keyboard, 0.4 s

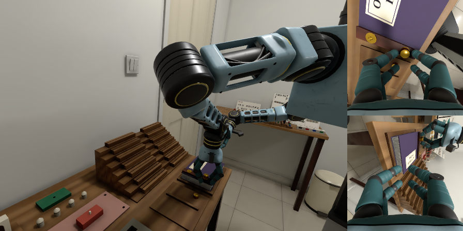R 256 364 785, -56 47 -68, -30 -88 -36, 12, tips 18 -14 131, 19 14 131, -19 14 131, -19 -14 131. L 158 391 537, 0 100 0, 99 0 -15, 26, tips 18 21 131, 19 -21 131, -19 -20 131, -19 20 131. Base. Camera 454, 2 28 96, 100 -8 0

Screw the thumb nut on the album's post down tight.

L> d14 r1 w10 q51
